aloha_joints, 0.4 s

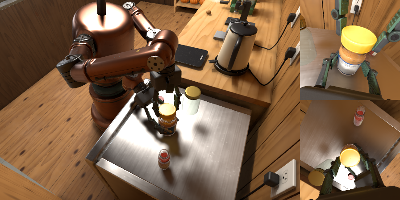R joints 113 76 -74 62 -86 106 -127, 709 -420 137, 9 -8 -99, -66 -75 0, 71. L joints 110 -9 -79 59 24 -68 -93, 717 -426 40, 84 -35 -42, -39 -92 0, 75. Torso joints 167. Camera 877 -834 704, -33 57 -76, 89 46 -5
[1.925, -0.165, -1.371, 1.037, 0.422, -1.180, -1.631, 0.55, 1.976, 1.335, -1.287, 1.091, -1.499, 1.853, -2.223, 0.52, 0.167]

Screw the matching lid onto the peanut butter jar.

[1.925, -0.164, -1.370, 1.038, 0.424, -1.181, -1.633, 0.47, 1.965, 1.311, -1.288, 1.020, -1.488, 1.861, -2.288, 0.43, 0.167]
